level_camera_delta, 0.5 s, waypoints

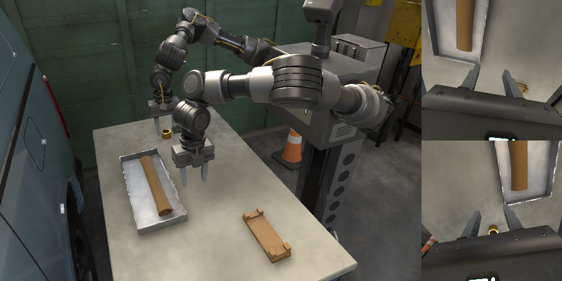R -175 565 940, -1 100 -1, -93 -1 -38, 50. L -57 565 656, -2 100 0, 93 2 38, 50. Base. Camera 690, -1 55 84, 100 1 0

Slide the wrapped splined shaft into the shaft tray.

R503499506501500499500 L505500498500501499500
